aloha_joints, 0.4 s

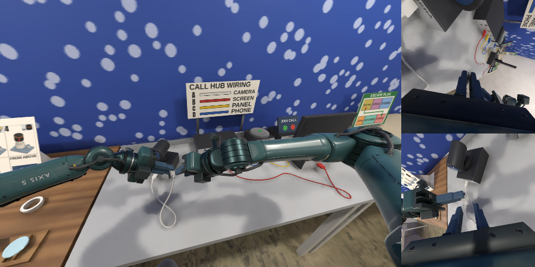R joints 85 46 -91 130 -127 50 96, 429 -24 166, 47 57 -67, 16 -80 -57, 26. L joints 80 47 -90 107 -72 34 -124, 471 23 145, 16 -80 -57, 11 -56 82, 8. Torso joints 359. Base. Camera 117 -19 509, 83 -17 -53, -20 -98 0
[1.394, 0.814, -1.576, 1.864, -1.253, 0.592, -2.158, 0.07, 1.492, 0.806, -1.595, 2.264, -2.220, 0.879, 1.671, 0.23, 0.359, 0.000, 0.000, 0.000]

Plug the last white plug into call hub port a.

[1.403, 0.785, -1.583, 1.854, -1.277, 0.583, -2.123, 0.00, 1.492, 0.806, -1.595, 2.264, -2.219, 0.878, 1.670, 0.23, 0.359, 0.000, 0.000, 0.000]
